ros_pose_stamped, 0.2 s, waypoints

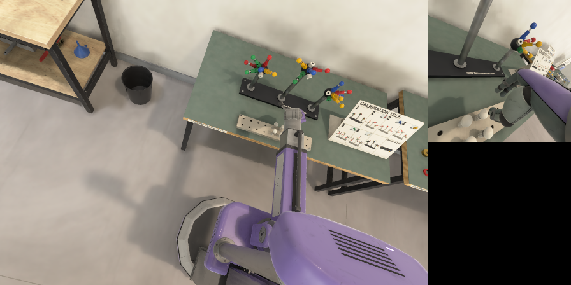R 703 -18 875, 8 -3 -100, 74 -66 8, 33, tips 15 23 122, 24 72 123, 6 71 123, -9 31 79, -18 32 70. Base. Camera -45 424 1960, 38 -7 -92, 31 -93 20
pose: {position: {x: 0.7026, y: -0.0178, z: 0.8755}, orientation: {x: 0.912, y: 0.408, z: 0.029, w: 0.030}}
gripper: {position: 0.0333}
thumb: {thumb_x: 0.0151, thumb_y: 0.0234, thumb_z: 0.1221}
index: {index_x: 0.0238, index_y: 0.0721, index_z: 0.1235}
middle: {middle_x: 0.0063, middle_y: 0.0714, middle_z: 0.1229}
ring: {ring_x: -0.0086, ring_y: 0.0314, ring_z: 0.0786}
little: {little_x: -0.0180, little_y: 0.0321, little_z: 0.0702}
base: {forward: 0.0000, left: 0.0000, turn_left: 0.000}

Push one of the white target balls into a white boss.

pose: {position: {x: 0.6932, y: -0.0210, z: 0.8205}, orientation: {x: 0.912, y: 0.408, z: 0.022, w: 0.023}}
gripper: {position: 0.0341}
thumb: {thumb_x: 0.0153, thumb_y: 0.0235, thumb_z: 0.1221}
index: {index_x: 0.0238, index_y: 0.0724, index_z: 0.1235}
middle: {middle_x: 0.0063, middle_y: 0.0718, middle_z: 0.1231}
ring: {ring_x: -0.0086, ring_y: 0.0309, ring_z: 0.0777}
little: {little_x: -0.0178, little_y: 0.0320, little_z: 0.0701}
base: {forward: -0.0001, left: 0.0001, turn_left: 0.000}
